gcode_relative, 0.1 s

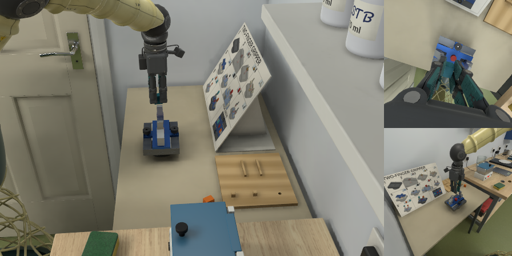R 668 17 135, -1 0 -100, -3 -100 0, 18. Camera 578 -1078 774, 14 81 -57, 98 -18 0

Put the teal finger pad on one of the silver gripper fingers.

G91 G1 X1.4 Y5.4 Z-4.1 A0.1 B-0.2 C-1.2 S0.7
